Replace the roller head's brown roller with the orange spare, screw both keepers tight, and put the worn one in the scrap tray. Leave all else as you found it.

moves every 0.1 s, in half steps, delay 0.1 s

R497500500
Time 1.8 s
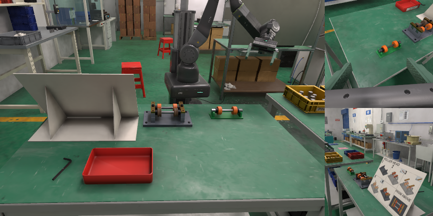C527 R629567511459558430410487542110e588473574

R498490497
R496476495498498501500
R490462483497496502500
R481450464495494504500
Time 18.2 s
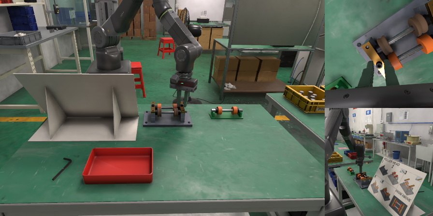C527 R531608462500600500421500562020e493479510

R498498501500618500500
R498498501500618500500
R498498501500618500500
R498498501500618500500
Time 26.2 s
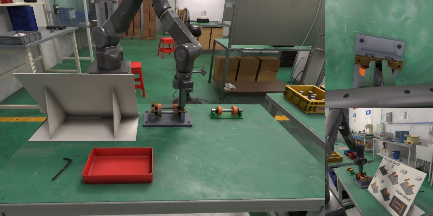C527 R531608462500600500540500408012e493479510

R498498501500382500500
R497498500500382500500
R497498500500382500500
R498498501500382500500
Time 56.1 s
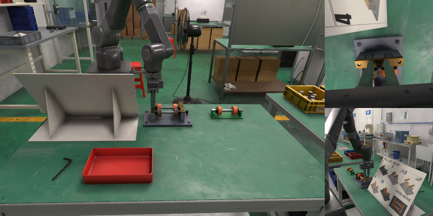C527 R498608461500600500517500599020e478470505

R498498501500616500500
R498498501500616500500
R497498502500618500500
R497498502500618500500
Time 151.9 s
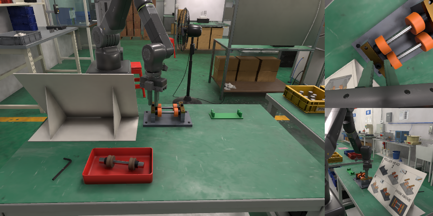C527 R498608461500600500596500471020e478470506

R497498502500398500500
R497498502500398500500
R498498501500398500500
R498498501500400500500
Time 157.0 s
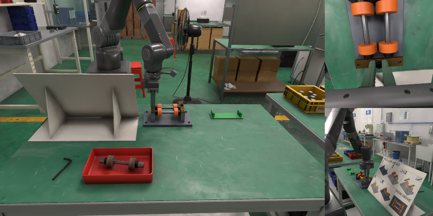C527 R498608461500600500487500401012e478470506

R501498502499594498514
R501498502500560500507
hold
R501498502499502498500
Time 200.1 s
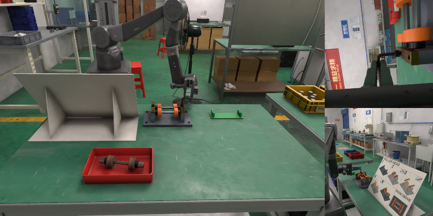C527 R536598461483500402500600500006e522511524

hold
hold
R500500500500500500514
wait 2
R498498501
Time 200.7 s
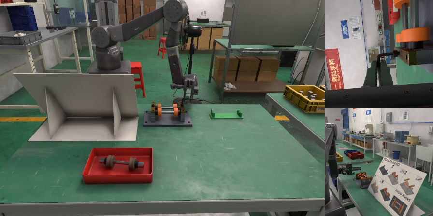C527 R536599460482500402500600500016e522512524

hold
hold
R499498506
R501498519503500500500
R504496522518500497500
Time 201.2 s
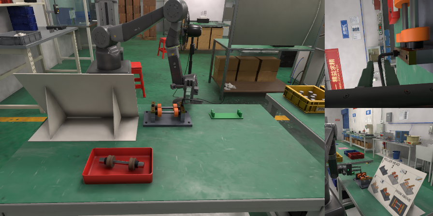C527 R537599461483500402500600500020e522511526

R504494512537500493500
R504492505554500490480
R504490502568500487500
R504490502574500485500
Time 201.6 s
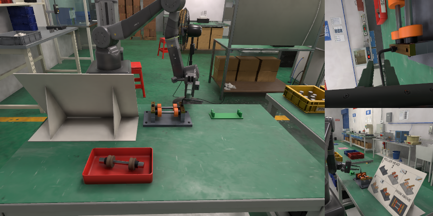C527 R538598464483532407505595531020e513492529

R504490499577500486500
R506492495572500487500
R509492496567500486500
R508494501563500488500
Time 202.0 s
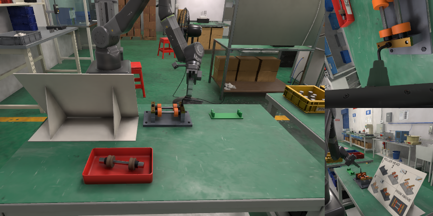C527 R539596463489577438513563576000e499476527

R506496505562500489500
R507500510562500489500
R508506514559500489500
R506512515553500491500
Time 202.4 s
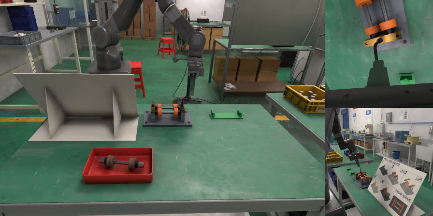C527 R542596464496598479517522596000e495474520

R503520515535500494500
R498530514516500498500
R493524510
R494510505
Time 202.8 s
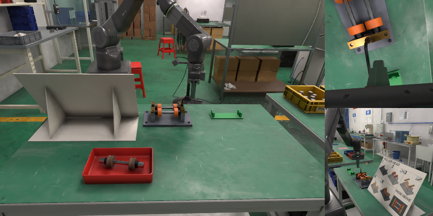C527 R542601466500600500517500599000e496478515

hold
hold
R501502482500494500500
R500506460500488500500
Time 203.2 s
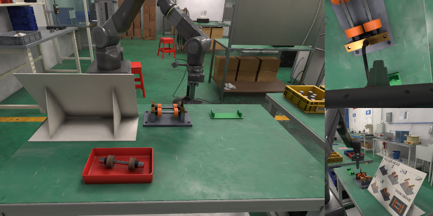C527 R542601466500600500517500599000e496479514

R487504442500482500500
R469500438499480498500
R442498451500478500500
R421498471500474500500
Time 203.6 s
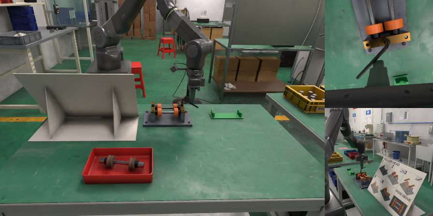C527 R538603453500600500503500600000e493482507

R415498506499474498500
R421498538497474500500
R448498568498474501500
R477498584501474502500
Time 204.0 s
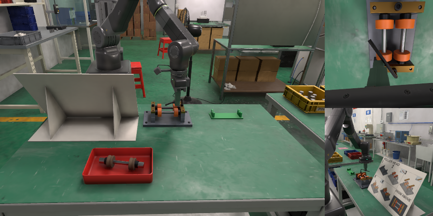C527 R521603456500600500483501599000e486473509

R516498583501474502500
R547498570500474500500
R571500542500474500500
R583500508500474500500
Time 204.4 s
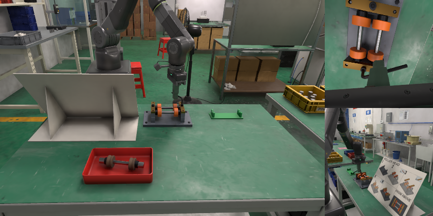C527 R527603473500600500463500593000e491472518

R575500470500474500500
R557498439502474499500
R524498421502474499500
R488498417499474498500
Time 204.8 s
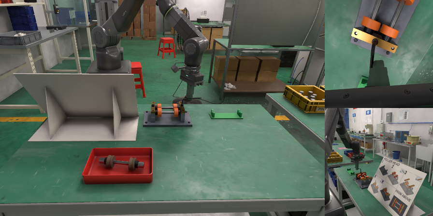C527 R542603464500600500446499584000e496481512

R455498432499474498500
R428498453500476500500
R416498490499476498500
R416498524499474498500
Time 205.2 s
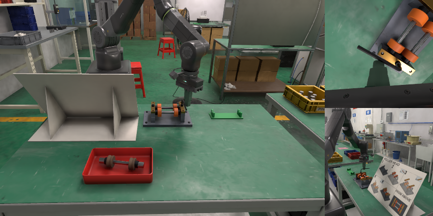C527 R531603451500600501430499572000e490479506

R437496559498474501500
R464498579498474501500
R503500585500474500500
R534500577500474500500
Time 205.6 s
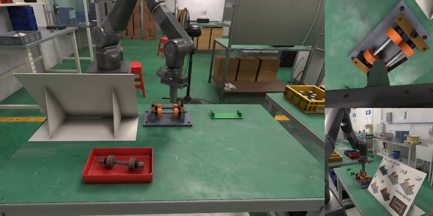C527 R520603464500600500417500556000e487471513

R562500554501474502500
R579498524501474502500
R580498484500474500500
R566498451500474497500
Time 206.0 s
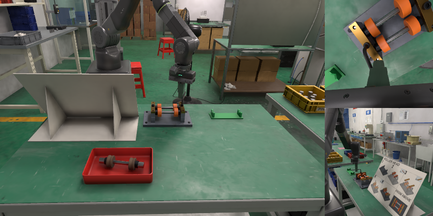C527 R532603473499600500409499541000e492473518

R535498427502474499500
R504500415500474500500
R469500424499474498500
R437498442499474498500
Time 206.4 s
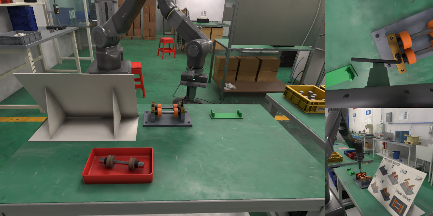C527 R541603457499600500402499519000e495482508

R418496476499474498500
R414498511499474498500
R426498547500474500500
R446498572498474501500
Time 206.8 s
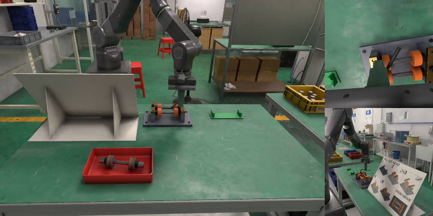C527 R524603454501600500400501499000e487475507

R481498589498474501500
R516498595500474500500
R555500581501476502500
R588500555501476502500
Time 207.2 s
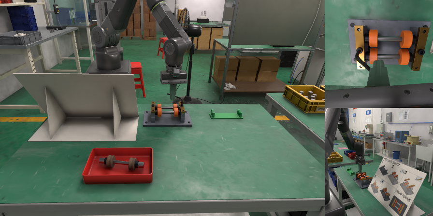C527 R523603473500600500402500479000e489471518

R606500506500474500500
R608498461502474499500
R580498416502474499500
R542500392500476500500
